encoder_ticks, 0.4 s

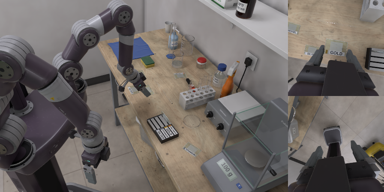R joints -15 6 21 125 0 28 15, 329 -117 217, 0 0 -100, 0 -100 0, 94. L joints 47 38 19 127 6 -36 -12, 307 472 94, 30 41 -86, 67 -73 -11, 74. Torso joints 855. Base. Camera 636 -547 1004, -23 71 -67, 95 31 0
1882,2116,2285,3469,2048,2371,2215,94,2581,2481,2270,3498,2114,1642,1913,74,855,0,0,2048

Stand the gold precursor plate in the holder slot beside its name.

1881,2116,2285,3469,2048,2371,2215,94,2408,2472,2258,3531,2365,1577,1537,64,855,0,0,2048
